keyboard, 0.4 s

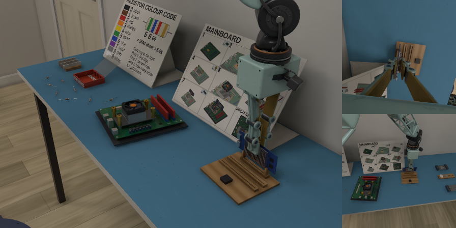R 223 539 754, 0 100 0, -85 0 -52, 11. Camera 632, 0 51 86, 100 0 0

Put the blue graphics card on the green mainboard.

> a1 r52 w1 x11
